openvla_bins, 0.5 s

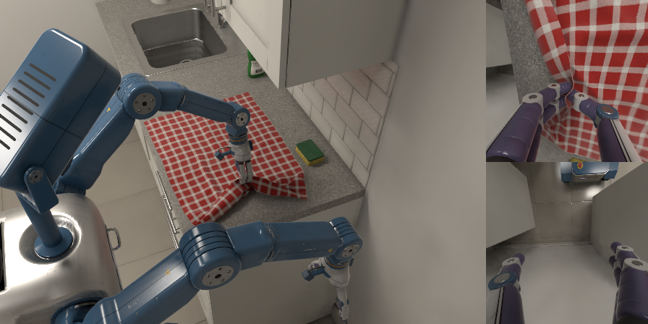R 220 329 1179, 1 69 72, -38 -66 65, 126, tips 0 -75 146, 12 74 147, -12 74 147. L 3 55 1510, 11 83 54, -36 -47 80, 0, tips 0 8 146, 12 -2 147, -12 -2 147. Camera 2095, -2 -69 -72

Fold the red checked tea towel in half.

128 128 128 128 128 128 255 128 128 128 128 128 128 128 128 128 121 117 137 128 128 128 0 128 128 128 128 128 128 128 128 128
